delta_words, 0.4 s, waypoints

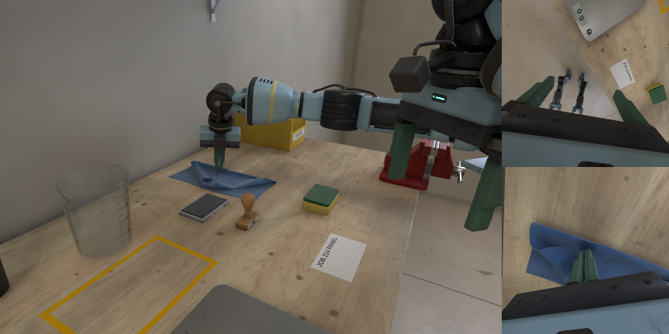R -86 377 876, -6 99 12, 100 5 7, 1. L 212 166 327, 0 100 0, -26 0 97, 110. Camera 403, 1 40 92, 100 -2 0

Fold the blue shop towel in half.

R left 25 up 46 near 5 tipaway 2 ccw 10 tipleft 8 close 1 L right 0
